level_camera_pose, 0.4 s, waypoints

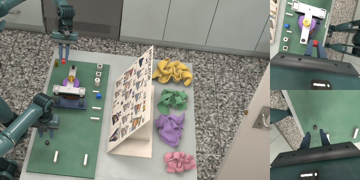R -219 1470 1022, 0 100 0, 100 0 -5, 32. L -185 1366 1371, -3 89 -46, -100 0 5, 15. Base. Camera 1543, 8 75 66, 99 -10 0
R445867505500600500600500495032 L454842593497589454400500505015 B500500500

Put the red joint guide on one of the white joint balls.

R445868506 L451841571498589455400500505000
